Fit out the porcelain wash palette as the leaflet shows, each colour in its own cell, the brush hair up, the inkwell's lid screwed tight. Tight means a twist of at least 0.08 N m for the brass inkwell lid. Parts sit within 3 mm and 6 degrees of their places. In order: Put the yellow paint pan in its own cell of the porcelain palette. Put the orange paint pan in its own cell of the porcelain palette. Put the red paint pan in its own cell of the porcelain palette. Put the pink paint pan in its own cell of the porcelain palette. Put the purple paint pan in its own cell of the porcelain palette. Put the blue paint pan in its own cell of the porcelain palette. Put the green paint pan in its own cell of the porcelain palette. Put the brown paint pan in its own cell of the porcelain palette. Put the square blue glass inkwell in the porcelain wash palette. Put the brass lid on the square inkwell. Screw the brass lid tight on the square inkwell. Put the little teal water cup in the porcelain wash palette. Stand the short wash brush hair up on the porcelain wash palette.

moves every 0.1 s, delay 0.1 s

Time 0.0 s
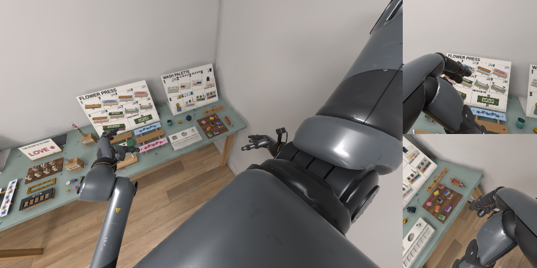C552 R554635337421556526554543572096t517487622i529606624m506607625r482607621e582515315 L423616330524564573579531447096t517513622i529394624m506393625r482393621e434623197

hold
R500500501
R500500504500502501500
R499500510501505503500
R498500517502508504500
R498501523502512506500
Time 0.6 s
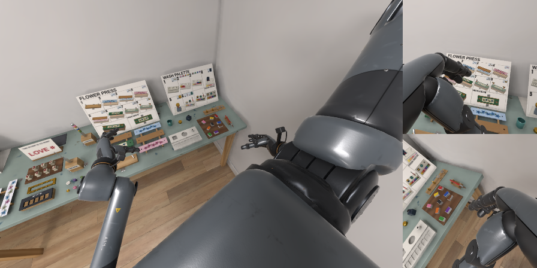C552 R553635339421554529556544571096t517487622i529606624m506607625r482607621e582516314 L423616330524564573579531447096t517513622i529394624m506393625r482393621e434623197

R498501529503515508500
R499500535503518510500
R500499540503521512500
R501499542503524514500
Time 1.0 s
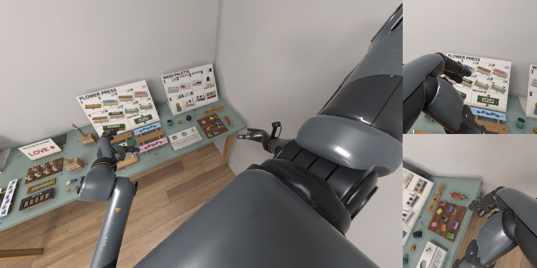C552 R553635352424543548565548559096t517487622i529606623m506607625r482607621e586520314 L423616330524564573579531447096t517513622i529394624m506393625r482393621e434623197

R503499545503527516500
R505499546502530519500
R507500544501532521500
R509502542500534523500
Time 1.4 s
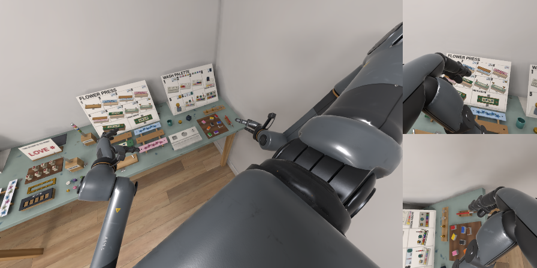C552 R555634372440524576570562535096t517487622i529606623m506607625r482607621e591528314 L423616330524564573579531447096t517513622i529394624m506393625r482393621e434623197

R510505538499535525500
R509509534498537528500
R507513528497537529500e506534501
R504516522495537530500
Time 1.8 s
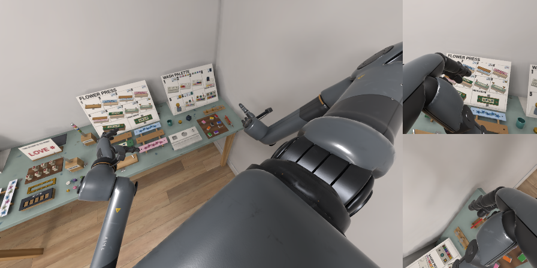C552 R560636390481510598551586502096t517487622i529606623m506607625r482607621e594540315 L423616330524564573579531447096t517513622i529394624m506393625r482393621e434623197

R501520517493538532500
R493521512492537533500
R487523506490535532500e497531502
R480523502488534532500e495532502
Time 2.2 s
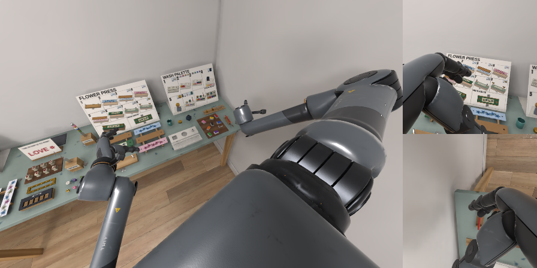C552 R562645398529521593500598478096t517487622i529606623m506607625r482607621e595553316 L423615330524564573579531447096t517513622i529394624m506393625r482393621e434623197

R474522499487532532500
R467519496486530531500
R462514494485528531500e490524504
R458511492485525530500e490524503
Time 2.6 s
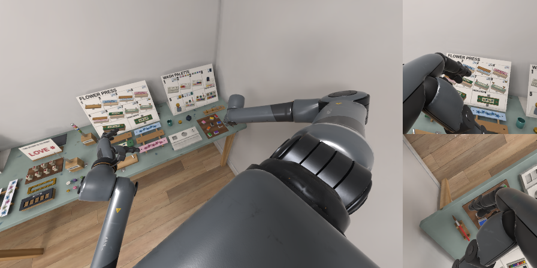C552 R552656397551556565445580476096t517487622i529606623m506607625r482607621e591566318 L423616330524564573579531447096t517513622i529394624m506393625r482393621e434623197

R455506491484523529500e490522502
R454501492484521528500
R455497493485518526500
R457494493486515523500
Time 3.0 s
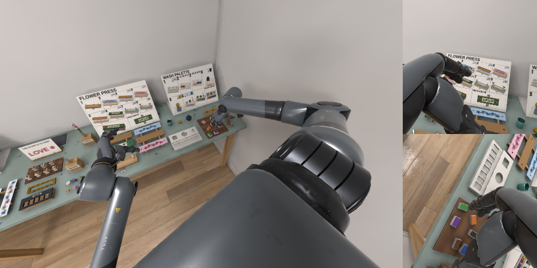C552 R533660392538587532411543488096t517487622i529606623m506607625r482607621e587576319 L423616330524564573579531447096t517513622i529394624m506393625r482393621e434623197

R461491494487512521500
R466490495488510518500
R472490496490508515500
R480492497493506511500
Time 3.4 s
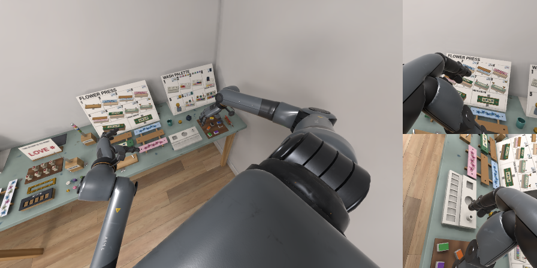C552 R515657389512599509401512502096t517487622i529606623m506607625r482607621e583582319 L423616330524564573579531447096t517513622i529394624m506393625r482393621e434623197

R486494498495504507500e497502501
R492496499497502504500e498499502
hold
hold
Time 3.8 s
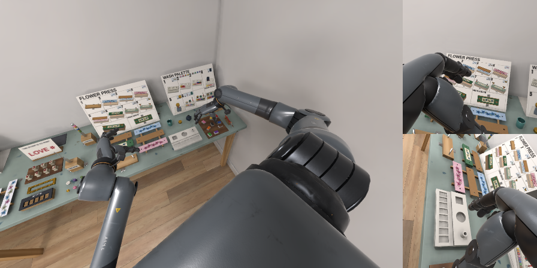C552 R507654388501600500400501508096t517487622i529606623m506607625r482607621e581583320 L423616330524564573579531447096t517513622i529394624m506393625r482393621e434623197

hold
B503500498
B512500493
B525500485
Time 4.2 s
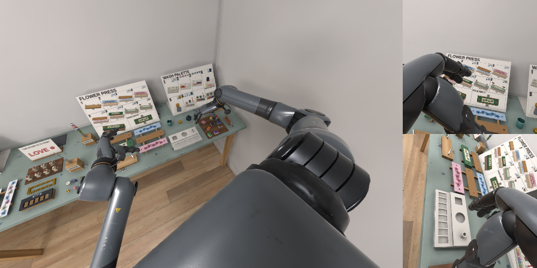C552 R507654388500600500400500508096t517487622i529606623m506607625r482607621e581584320 L423616330524564573579531447096t517513622i529394624m506393625r482393621e434623197

R498502503500500500500 B537499478
R498504505 B546499472
B555498468
B561498465
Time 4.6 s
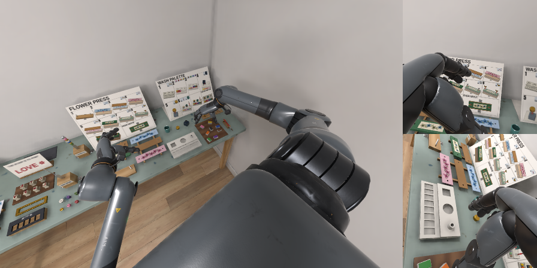C552 R508654388500600500400500508096t517487622i529606623m506607625r482607621e582584318 L423616330524564573579531447096t517513622i529394624m506393625r482393621e437623194

L501500501 B564498462
B565498462
B563498463
B560498465
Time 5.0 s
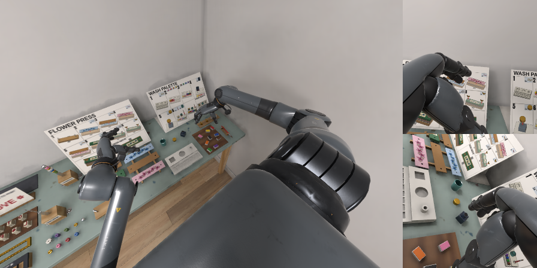C552 R508654388500600500400500508096t517487622i529606623m506607625r482607621e582584320 L423616330524564573579531447096t517513622i529394624m506393625r482393621e435623197

B553498469
B546499474
L502498497 B535499481
R501498497 B523499488
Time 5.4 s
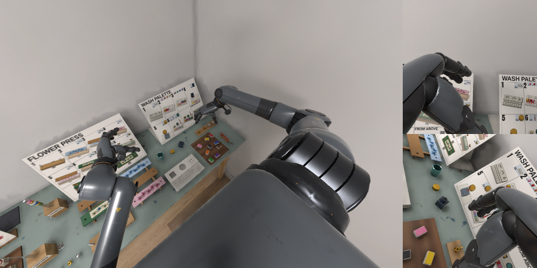C552 R508655388500600500400500508096t517487622i529606623m506607625r482607621e582583318 L423616330524564573579531447096t517513622i529394623m506393625r482393621e436623194

L501498496 B511500494
hold
hold
hold
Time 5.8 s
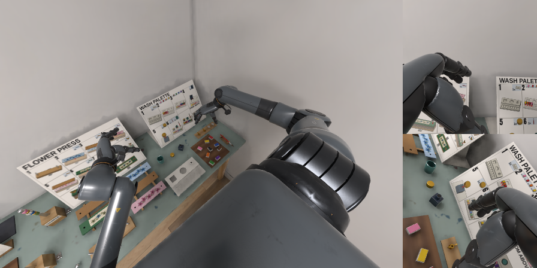C552 R508654388500600500400500508096t517487622i529606623m506607625r482607621e581584319 L423616330524564573579531447096t517513622i529394623m506393625r482393621e434623197

R499500501
hold
hold
hold
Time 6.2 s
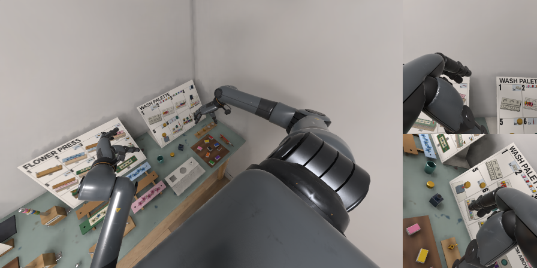C552 R508654388500600500400500508096t517487622i529606623m506607625r482607621e581583319 L423616330524564573579531447096t517513622i529394623m506393625r482393621e435623196

hold
R500501499 L500501499
R500507500e500507500 L500507500e500507500
R500516501e500516500 L500516501e500516500
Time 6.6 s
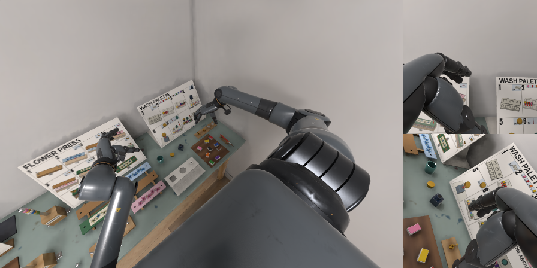C552 R507655388500600500400500508096t517487622i529606623m506607625r482607621e581584320 L423616330524564573579531447096t517513622i529394623m506393625r482393621e434623197

R500523500e500522500 L500523501e501521500
R500525500e499523500 L500525500e502521499
R500524500e499522500 L500524499e502521499
R500521499e500521500 L500521499e500521500
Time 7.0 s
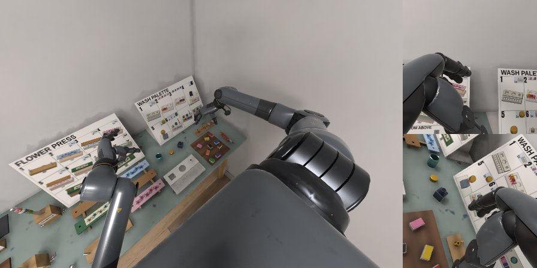C552 R508656388500600500400500508096t517487622i529606623m506607625r482607621e581583319 L423618330524564573579531447096t517513622i529394623m506393625r482393621e435622196

R500518499e501520500 L500518500e498521501
R500511500e502515500 L500511500e497518502
hold
hold
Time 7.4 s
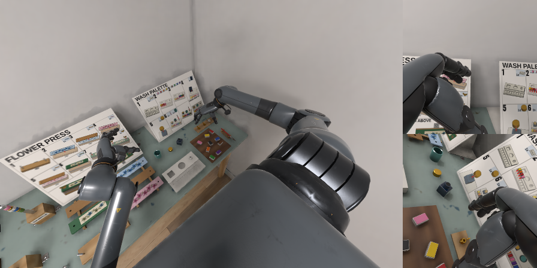C552 R508654388500600500400500508096t517487622i529606623m506607625r482607621e581583320 L423616330524564573579531447096t517513622i529394623m506393625r482393621e435622196

hold
hold
hold
Rm500499500
Rm500488501r501494501
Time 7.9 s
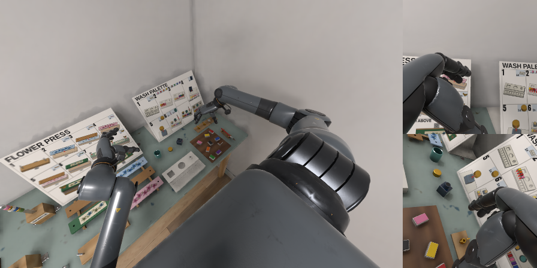C552 R508654388500600500400500508096t517487622i529606623m506607625r482607621e581584320 L423616330524564573579531447096t517513622i529394623m506393625r482393621e434623197

Rm500457489r503467498
Ri500499500m500441465r505439475
Rm500454455r504443454
Rm500477464r502467450
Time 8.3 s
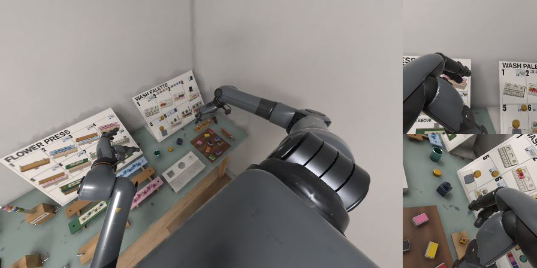C552 R508654388500600500400500508082t517487622i529606624m506566614r485574618e581584320 L423616330524564573579531447096t517513622i529394623m506393625r482393621e434623197

Rr500490471
Rm500498493r500498490
Rm500500495r500500495
R501505500t500505501i499490501
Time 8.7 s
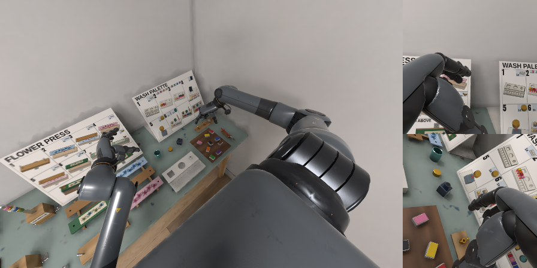C552 R508654388500600500400500508071t517487622i529605623m506544578r487540571e581584320 L423616330524564573579531447096t517513622i529394623m506393625r482393621e434623197

R503516499t500510502i499484502
R504527498t500511501i499484501
R506534498t500512500i499487500
R506534498t500512500i499489500
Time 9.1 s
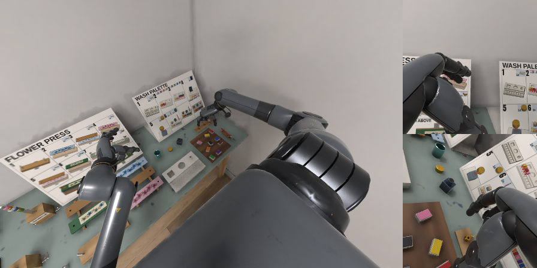C552 R509661388500600500400500508055t517496624i528591625m506544575r487540567e580586319 L423616330524564573579531447096t517513622i529394623m506393625r482393621e434623197

R505527498t500513500i499489500
R504517498t500514500i500495500
R502507499t500506500i500499500
Rt500506500i499493499m500500499r500500499
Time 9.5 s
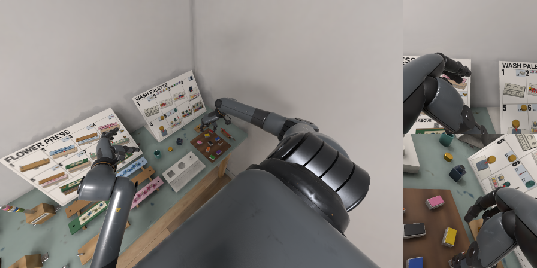C552 R511672387500600500400500508034t517510624i526578625m506544575r487540567e577591318 L423616330524564573579531447096t517513622i529394623m506393625r482393621e434623197

Rt500498500i500498500m500499500
Rt500502500
R500500500t500505500i500495500
R500501499t500501500i500501500r500500501
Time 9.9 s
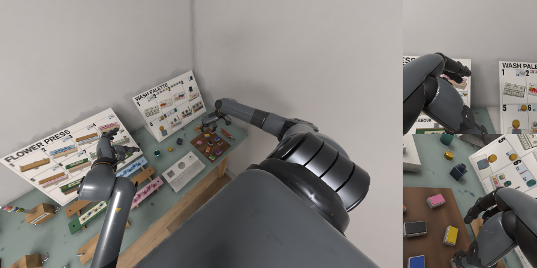C552 R511673387500600500400500508029t517513624i526576625m506544575r487540566e577591318 L423616330524564573579531447096t517513622i529394623m506393625r482393621e434623197

R499503494t500501500
R498506489
R499509491
R499510495
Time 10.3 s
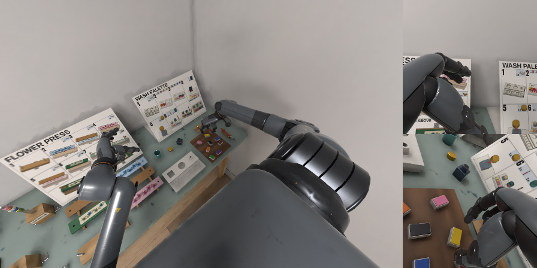C552 R511674384500600500400500508027t517516624i526576625m506543575r487540567e578592316 L423616330524564573579531447096t517513622i529394623m506393625r482393621e434623197

R500510498
R500509499
R500507500
R500505500
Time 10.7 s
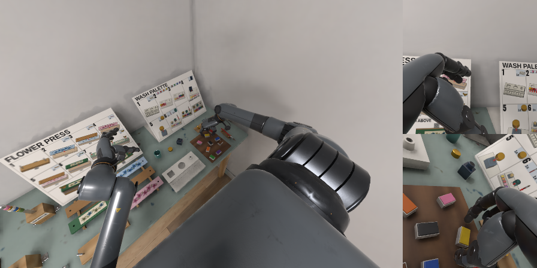C552 R511678383500600500400500508027t517516624i526577625m506543575r487540567e577594316 L423616330524564573579531447096t517513622i529394623m506393625r482393621e434623197

R500504500
R500504500
hold
hold
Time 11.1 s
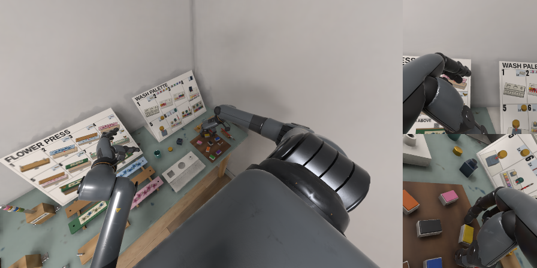C552 R511680383500600500400500508027t517516624i526577625m506543575r487540567e576595316 L423616330524564573579531447096t517513622i529394623m506393625r482393621e434623197

hold
R500501500
R500502500
Rt499501500
R500502500
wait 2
R499499500
R499497501
R499497501
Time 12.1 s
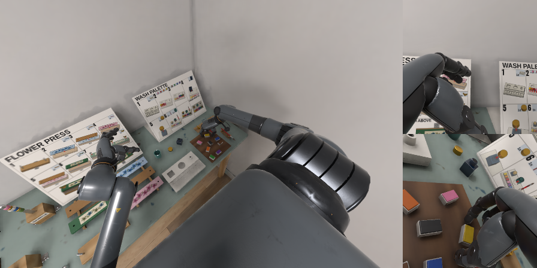C552 R510680383500600500400500508027t517516623i526576625m506543575r487540567e575595316 L423616330524564573579531447096t517513622i529394623m506393625r482393621e434623197

hold
hold
Rt501499500
Rt501503500i500498500
Rt500505500i499495500
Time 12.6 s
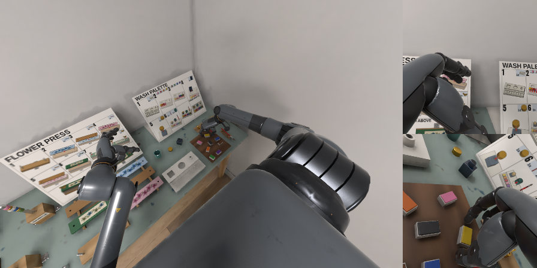C552 R510680383500600500400500508027t517517624i526576625m506543575r487540567e576595316 L423616330524564573579531447096t517513622i529394623m506393625r482393621e434623197

Rt500505500
Rt500504500i500495500
Rt500504500i500495500
Ri500495500
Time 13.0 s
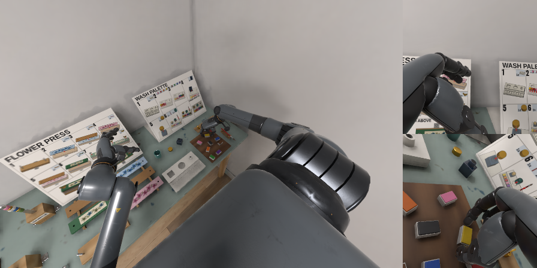C552 R510680383500600500400500508019t517522624i526571625m506543575r487540567e576595316 L423616330524564573579531447096t517513622i529394623m506393625r482393621e434623197

Rt500504500i500495500
Rt500504500i500495500
Rt500501500i500499500
Rt501505499i500495499m500500499r500500498
Rt501509498i499492497m500500497r500500497
Rt501508498r500500498
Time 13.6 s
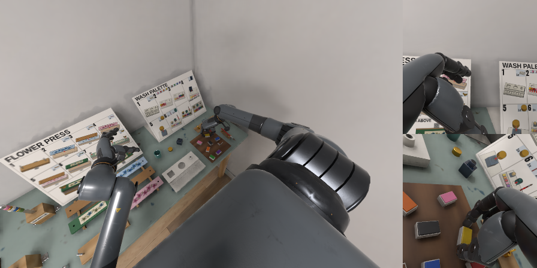C552 R510680383500600500400500508014t517524624i525567625m506543575r487540567e576595316 L423616330524564573579531447096t517513622i529394623m506393625r482393621e434623197

Rt500502500i500498500m500499500r500500501
Rt500498501i500502501m500500502r500500502
Rt500497501i500503501r500500502
Rt500497500i500503500
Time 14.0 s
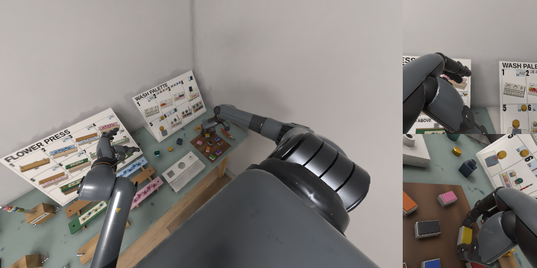C552 R510680383500600500400500508014t516524624i525567625m506543573r487540566e576595316 L423616330524564573579531447096t517513622i529394623m506393625r482393621e434623197

R499501502500499500500t500497500i500503500
R498502504500498500500t501494500i501507500
R498502503t501494500i501507500
hold
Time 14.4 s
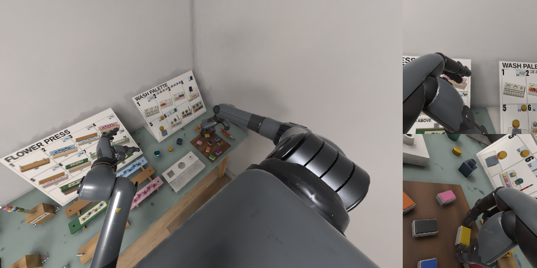C552 R510680384500600500400500506022t517519624i526573625m506543574r487540567e574595317 L423616330524564573579531447096t517513622i529394623m506393625r482393621e434623197

Rt500498499
hold
Rt500506500i500496500 L500500500
Rt500506500i500494500
